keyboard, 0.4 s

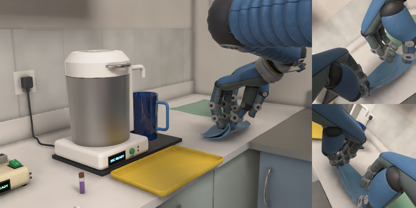R 329 297 1262, -9 99 5, -98 -10 14, 28, tips 27 48 198, 37 101 199, 7 102 199, -22 103 194. L 246 307 1136, -19 98 10, 72 21 -66, 0, tips 27 -64 199, 37 -88 201, 6 -83 201, -22 -81 194. Camera 371, 0 21 98, 100 1 0

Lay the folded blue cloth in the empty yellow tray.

L> r2
